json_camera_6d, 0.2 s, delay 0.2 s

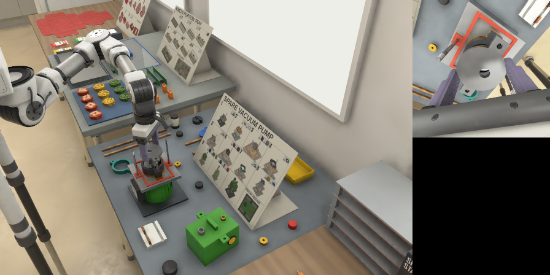R -184 42 1199, 4 80 60, -29 58 -76, 73. Base. Camera 953, -3 -80 -60
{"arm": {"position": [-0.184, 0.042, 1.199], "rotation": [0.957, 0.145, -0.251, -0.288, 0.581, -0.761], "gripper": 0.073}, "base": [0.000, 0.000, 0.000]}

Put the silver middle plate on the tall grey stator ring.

{"arm": {"position": [-0.183, 0.048, 1.203], "rotation": [0.957, 0.145, -0.251, -0.288, 0.581, -0.761], "gripper": 0.063}, "base": [0.000, 0.000, 0.000]}
